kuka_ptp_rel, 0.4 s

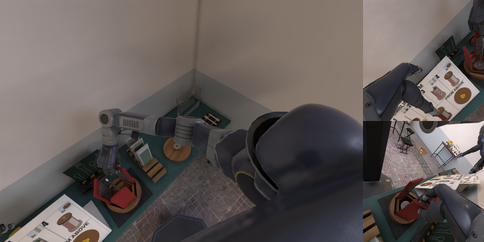R joints -1 53 -59 44 82 -85 -98, 456 52 230, -1 3 -100, -66 75 3, 6, tips 15 36 125, 23 57 125, 6 57 125, -10 43 56, -22 42 51. L joints 18 3 31 125 26 -101 -38, 342 360 344, 0 0 -100, -100 -1 0, 96, tips 15 12 123, 21 -106 124, 4 -106 125, -13 -107 122, -28 -104 102. Torso joints 792. Base. Camera 96 -41 886, 50 -34 -79, -56 -83 0

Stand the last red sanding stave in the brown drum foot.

R: PTP_REL {A1 -0.90, A2 -0.35, A3 0.21, A4 -2.10, A5 -0.06, A6 0.83, A7 -1.45}
R: GRIP(0.0)
